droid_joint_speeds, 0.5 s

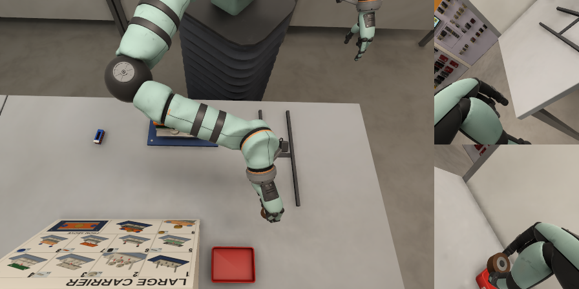R joints 16 75 -30 101 44 -69 91, 472 -505 160, 14 -15 -98, 84 -51 20, 14, tips 13 20 104, 12 57 105, 6 38 53. L joints 51 54 -65 126 60 -75 72, 387 93 173, 0 0 -100, -82 58 0, 41, tips 13 -3 105, 13 -75 106, 5 -36 62. Torso joints 397. Base. Camera 419 -663 792, -23 32 -92, 77 64 3

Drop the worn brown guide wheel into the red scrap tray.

[0.13, -0.18, -0.06, -0.70, -0.22, 0.29, -0.02, 1.00, 0.000, 0.000, 0.000, 0.000, 0.000, 0.000, 0.000, 0.000, 0.000, 0.00, 0.00, 0.00, 0.00, 0.00, 0.00, 0.00, 0.50, 0.000, 0.000, 0.000, 0.000, 0.000, 0.000, 0.000, 0.000, 0.000, 0.000, 0.000, 0.000, 0.000]
